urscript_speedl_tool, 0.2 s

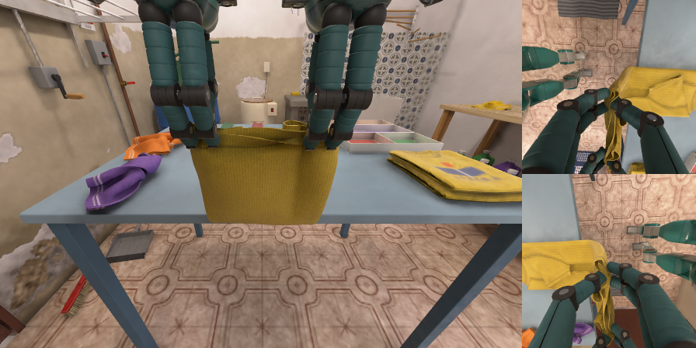R 63 55 193, 0 100 1, 0 1 -100, 0, tips 0 -10 146, 12 5 148, -12 6 147. L -62 53 194, 0 100 0, 1 0 100, 0, tips 0 8 147, 12 -7 148, -12 -7 147. Base. Head 0 29. Camera 250, 0 48 88, 100 0 0

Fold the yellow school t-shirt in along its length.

speedl(in_tool([0.000, 0.000, 0.000, 0.00, 0.00, 0.00]), a=5) # right
rq_move(255) # right
set_thumb([0.000, 0.000, 0.000]) # right
set_index([0.000, 0.000, 0.000]) # right
set_middle([0.000, 0.000, 0.000]) # right
speedl(in_tool([0.000, 0.000, 0.000, 0.00, 0.00, 0.00]), a=5) # left
rq_move(255) # left
set_thumb([0.000, 0.000, 0.000]) # left
set_index([0.000, 0.000, 0.000]) # left
set_middle([0.000, 0.000, 0.000]) # left
set_base([0.159, 0.000, 0.00])
set_head([0.00, 0.00])
